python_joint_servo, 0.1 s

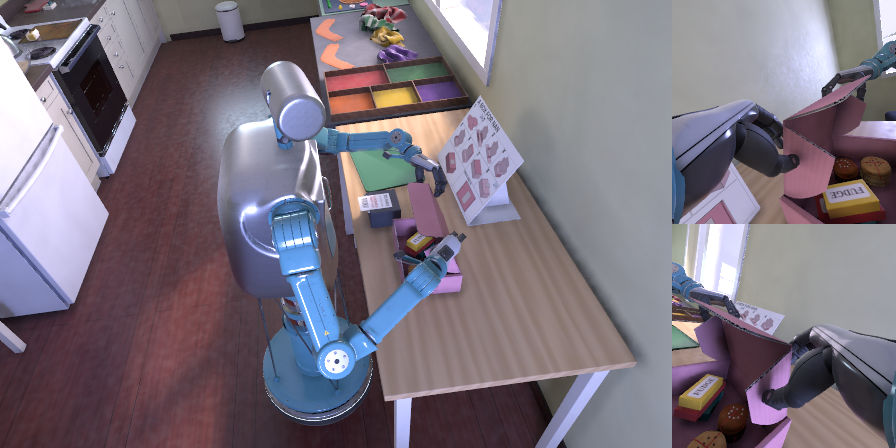R joints 9 37 -12 122 67 -44 3, 451 -131 192, 17 64 -75, 82 33 47, 56, tips 15 12 124, 21 82 126, 4 83 125. L joints 29 40 -27 105 92 -46 -17, 478 104 193, -1 -66 -75, -70 54 -47, 22, tips 15 -30 124, 21 -68 125, 4 -65 125. Torso joints 344. Base. Camera 133 -968 1166, 2 72 -70, 99 -11 -9
right.servo_j([0.164, 0.640, -0.212, 2.121, 1.166, -0.769, 0.054])
right.gripper.move(0.056)
right.move_thumb(0.015, 0.012, 0.124)
right.move_index(0.021, 0.082, 0.126)
right.move_middle(0.004, 0.083, 0.125)
left.servo_j([0.500, 0.691, -0.478, 1.829, 1.598, -0.811, -0.292])
left.gripper.move(0.022)
left.move_thumb(0.015, -0.030, 0.124)
left.move_index(0.021, -0.068, 0.125)
left.move_middle(0.004, -0.065, 0.125)
torso.move(0.344)
base.move(0.000, 0.000, 0.000)

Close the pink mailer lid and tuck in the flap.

right.servo_j([0.101, 0.637, -0.207, 2.153, 1.122, -0.750, 0.068])
right.gripper.move(0.057)
right.move_thumb(0.017, 0.011, 0.125)
right.move_index(0.021, 0.083, 0.126)
left.servo_j([0.458, 0.707, -0.472, 1.858, 1.607, -0.804, -0.307])
left.gripper.move(0.023)
left.move_thumb(0.015, -0.029, 0.124)
left.move_index(0.021, -0.067, 0.125)
